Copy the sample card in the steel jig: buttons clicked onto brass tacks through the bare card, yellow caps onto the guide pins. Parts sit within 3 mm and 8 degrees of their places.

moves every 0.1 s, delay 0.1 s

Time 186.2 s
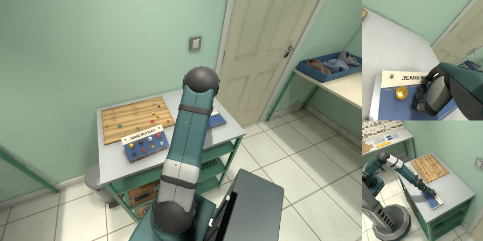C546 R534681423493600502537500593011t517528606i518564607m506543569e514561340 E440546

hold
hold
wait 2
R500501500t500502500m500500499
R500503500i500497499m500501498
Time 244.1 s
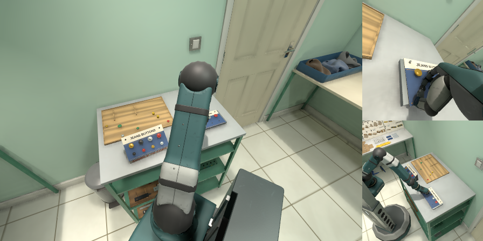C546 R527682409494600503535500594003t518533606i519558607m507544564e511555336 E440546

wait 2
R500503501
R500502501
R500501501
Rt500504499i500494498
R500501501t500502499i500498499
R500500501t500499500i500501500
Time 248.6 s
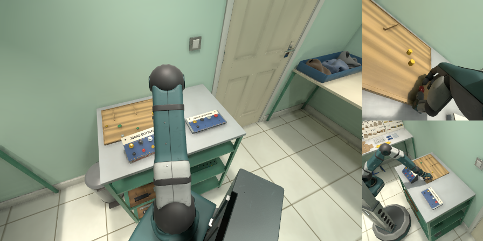C546 R480684423500600500492500600011t517528606i518565607m507544574e490561343 E440546

hold
hold
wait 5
Rt500505500i500496501
hold
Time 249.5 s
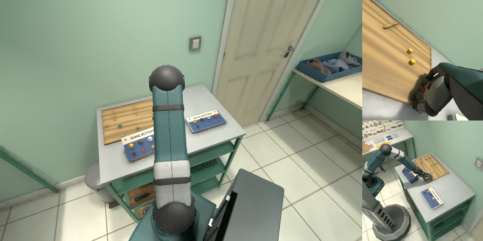C546 R480685423500600500492500600011t517528606i518565607m507544574e491561343 E440546

Ri500496500
Ri500495500
Rt500497500i500499500
Rt500498499i500499499m500500499
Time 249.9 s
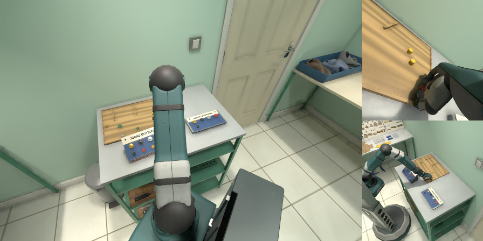C546 R480685423500600500492500600005t517532607i518561608m507544574e491561343 E440546

Rm500500498
Rt500501500i500498499
Rm500500498
hold
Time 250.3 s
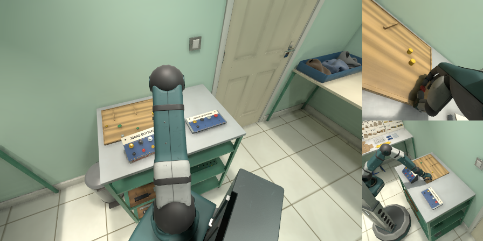C546 R480685423500600500492500600006t517530606i518560607m507544572e491561343 E440546

Rt501501500
R499499500m500500499
R499497500t500502499i500498499m500500498
R500491499t500502499
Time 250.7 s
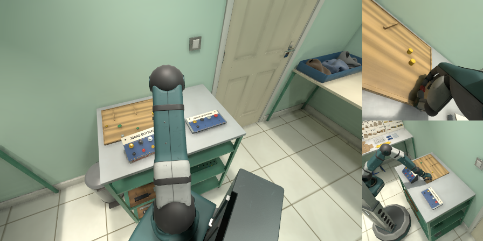C546 R480685423500600500492500600006t518531607i518560607m507544571e490561343 E440546

R503483499500501500500m500500498
R510477498500502500500i500497499
R520475497500504500500
R532479495500506500500
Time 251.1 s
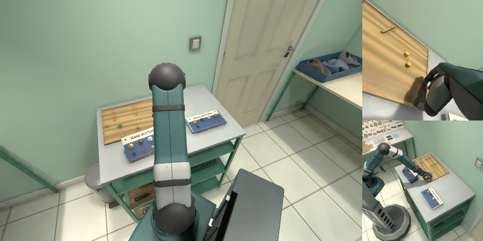C546 R483677423500600500494500600005t518532606i518560607m507544569e493556338 E440546

R544487492500509500500
R553494490500510500500
R558498489499511500500
R559500489499512500500
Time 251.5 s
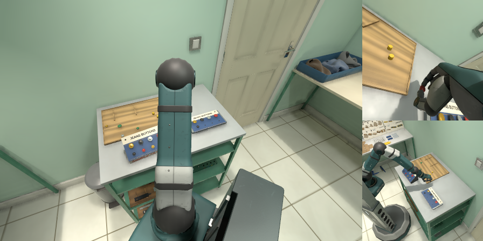C546 R501672420500600500507500600005t518532606i518560608m507544569e500552334 E440546

R559500489500512500500
R557501490500511500500
R552502490500510499500
R545505491500509500500
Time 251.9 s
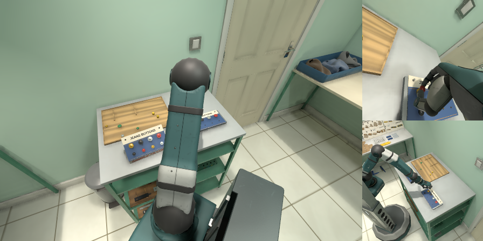C546 R523673415499600500523500597005t518532606i518560608m507544569e509552332 E440546

R537509493500507500500
R526512495500505499500
R516513497
R508510498500501500500
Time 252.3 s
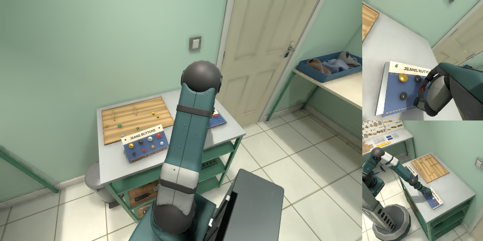C546 R536677413500600500532500595005t518532606i518560608m507544569e514554334 E440546

R504505499500501500500
hold
hold
hold
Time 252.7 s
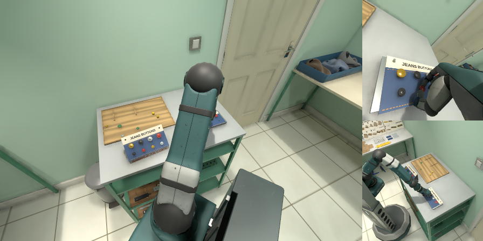C546 R538679412500600500533500594005t518532606i518560608m507544569e515555334 E440546

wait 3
R501502501
R502503501
R501504501
hold
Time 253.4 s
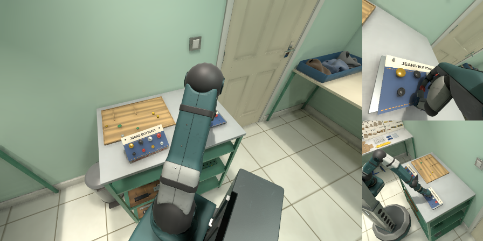C546 R538680413500600500533500594005t518532606i518560608m507544569e515556335 E440546

R500501500
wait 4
R500501500
hold
hold
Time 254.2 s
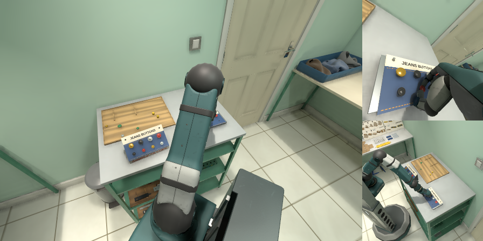C546 R538680413500600500533500594005t518532606i518560608m507544569e515556335 E440546

hold
hold
hold
hold
R500500499
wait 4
R500501500
R500502500
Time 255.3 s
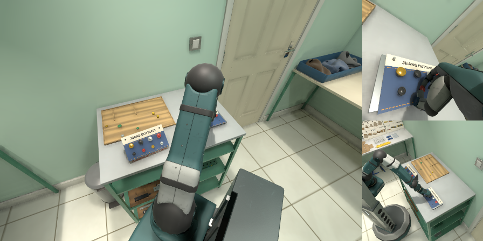C546 R538680413500600500533500594005t518532606i518560608m507544569e515556335 E440546

R500503500
hold
R500502500
hold
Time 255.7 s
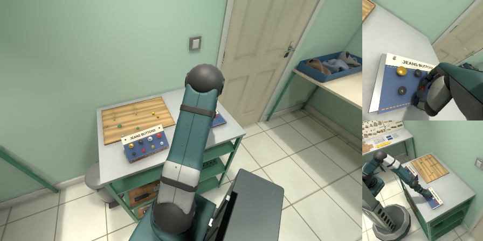C546 R538681413500600500533500594005t518532606i518560608m507544569e516557336 E440546

hold
hold
hold
hold
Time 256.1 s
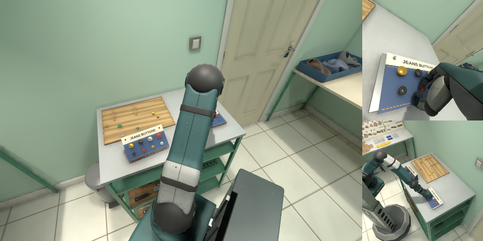C546 R538681413500600500533500594005t518532606i518560608m507544569e516557336 E440546

hold
R500501500t499503498i501496498m500500499
R500503500t499506497i501493497m500500497
R500504500
R500503500t500506497i501492497m500500497
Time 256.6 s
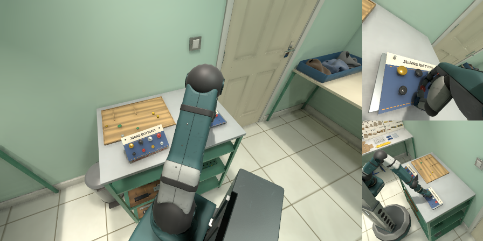C546 R538682413500600500533500594004t517533606i518559607m507544567e516557337 E440546

R500503500m500500497
R500504500
Rm500501498
hold
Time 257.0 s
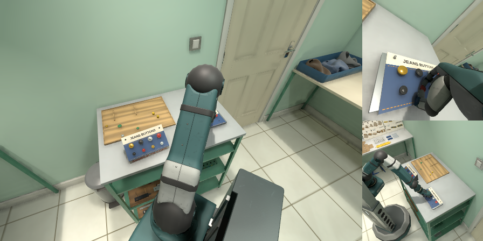C546 R538682413500600501533499594003t517533606i518559607m507544564e516558337 E440546

hold
R500502499
R500501499
R500500500
Rt500504498i501495498
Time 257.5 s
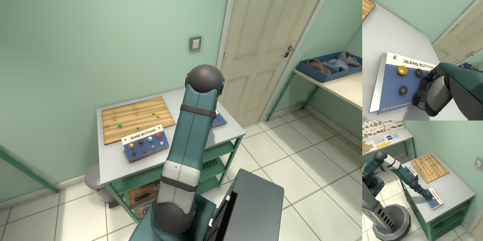C546 R538682413500600500533500594004t517533606i518559607m507545563e516557336 E440546

R500500500t500501499i500498499
Rt500499500i500501500
Rt500496500i500503499
R500500500t500495500i500504500
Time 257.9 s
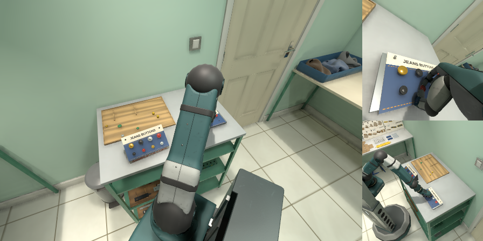C546 R538682413500600500533500594005t517532606i518561608m507545563e516557336 E440546

hold
Rt500499500i499503500m500499502
Rm500499506
Rm500498507
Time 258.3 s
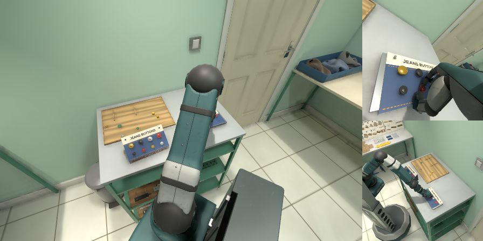C546 R538682413500600500533500594011t517528606i518565607m507544564e516557336 E440546

Ri500501500m500499507
R501499500t500499500m499500505
R501496500m499501504
R500493500
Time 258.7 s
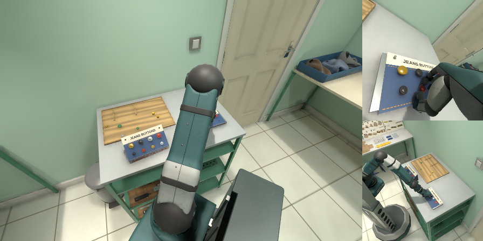C546 R538682413500600500533500594011t517528606i518566607m506543572e516557336 E440546

R496488500
R491484500500498500500
R481483501500496500500
R470486501500494500500
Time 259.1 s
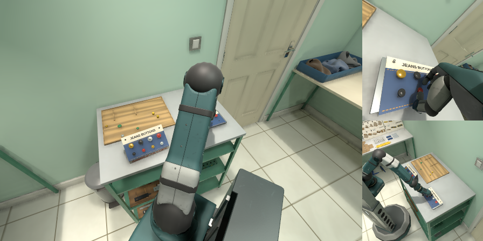C546 R536676413500600500531500595012t517528606i518566607m506543574e513553333 E440546

R458492503500492500500
R450497503500490500500
R445499503500489500500
R443500503500488500500
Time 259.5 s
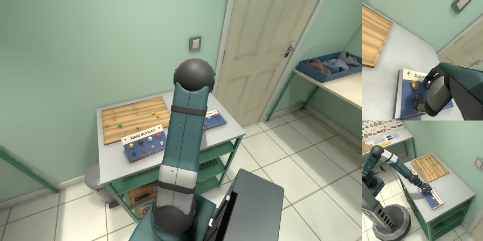C546 R519673414500600500519500598012t517528606i518566607m506543574e505551332 E440546

R442500504500488500500
R440500504500488501500
R440500503500488501500
R439500502500488501500
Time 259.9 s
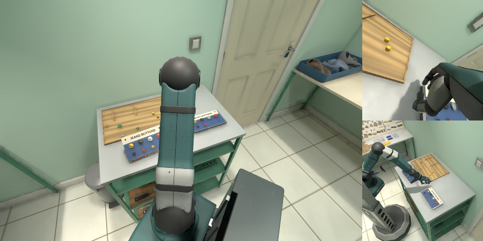C546 R496673415500600500502500600012t517528606i518566607m506543574e496551333 E440546

R440500502500488501500
R440500502500489501500
R440499502500489501500
R441499500500489500500
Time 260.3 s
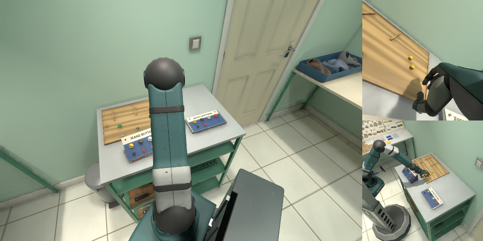C546 R472673416500600500486500599012t517528606i518566607m506543574e487552334 E440546

R441500499500488500500
R441501497500489500500
R441500497500489501500
R441499496500490501500
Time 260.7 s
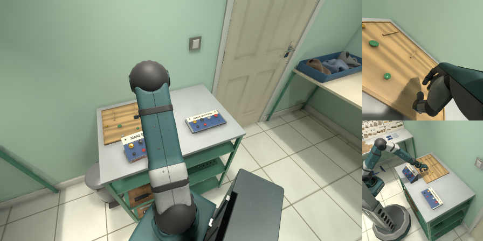C546 R449673416500600500470500595012t517528606i518566607m506543574e477555334 E440546

R441499496500490500500
R441499497500490500500
R441500497500490500500
R441500496500491501500
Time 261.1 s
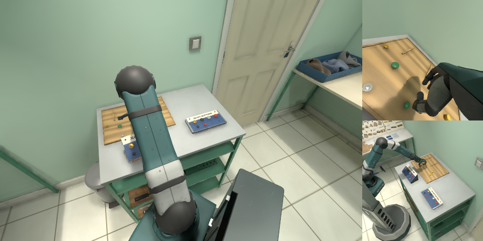C546 R426673415500600500456501590012t517528606i518566607m506543574e467559335 E440546

R442500496501491501500
R444500496501491501500
R449503496500492500500
R455506497500494500500
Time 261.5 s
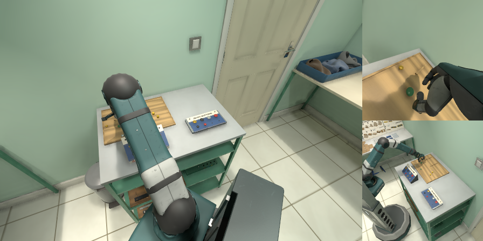C546 R403673414500600500445500584012t517528606i518566607m506543574e458566335 E440546

R464510498500495501500
R473513498
R484515498500498501500
R492513498
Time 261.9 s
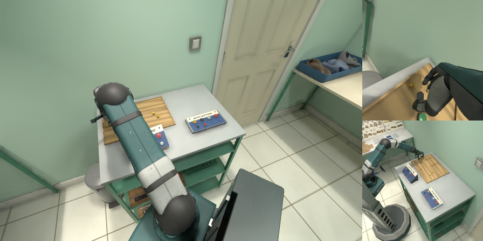C546 R389678414500600499440500580012t517528606i518566607m506543574e452573337 E440546

R497508499
hold
hold
hold
